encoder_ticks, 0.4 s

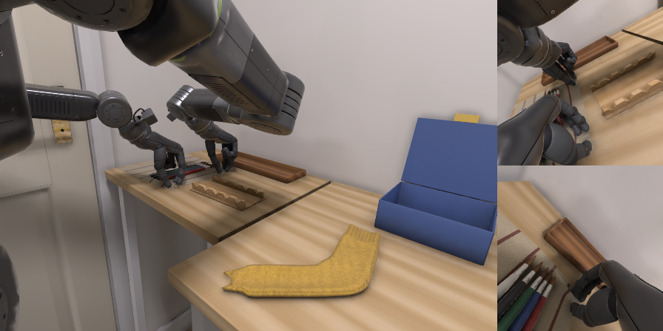R joints 57 43 -64 81 27 -94 86, 539 -390 17, -12 -12 -99, 55 -83 3, 8, tips 15 36 125, 24 60 126, 6 57 126, -10 40 66, -22 39 60. L joints 69 -10 -91 61 60 -43 30, 451 -252 16, -11 -14 -98, -64 77 -3, 13, tips 15 -29 124, 24 -57 126, 6 -58 125, -10 -40 66, -21 -39 60. Torso joints 327. Base. Camera -242 -285 273, 93 -22 -30, -22 -97 3
2694,2538,1316,2965,2352,975,3021,8,15,36,125,24,60,126,6,57,126,-10,40,66,-22,39,60,2834,1932,1015,2740,2735,1558,2387,13,15,-29,124,24,-57,126,6,-58,125,-10,-40,66,-21,-39,60,327,0,0,2048

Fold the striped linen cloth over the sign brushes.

2689,2535,1315,2970,2357,969,3024,0,15,46,125,24,48,125,6,48,126,-10,40,66,-21,39,60,2830,1917,1017,2710,2746,1564,2367,0,15,-37,124,24,-47,125,6,-51,126,-10,-40,66,-21,-39,59,327,0,0,2048
